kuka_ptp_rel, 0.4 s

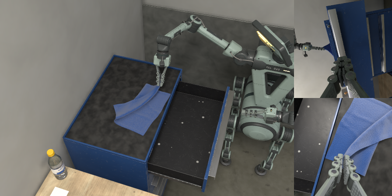R joints 22 116 -10 83 -62 86 -14, 442 -608 259, 36 2 -93, 5 -100 -1, 3. L joints 83 44 -96 127 -45 8 -146, 401 -129 128, 0 -98 -18, 0 18 -98, 0. Torso joints 281. Camera 1604 -228 1535, -61 -24 -75, -33 94 -4

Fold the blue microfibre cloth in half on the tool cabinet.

R: PTP_REL {A1 0.76, A2 -0.84, A3 -3.19, A4 7.97, A5 -1.62, A6 -2.88, A7 3.96}
R: GRIP(0.0)
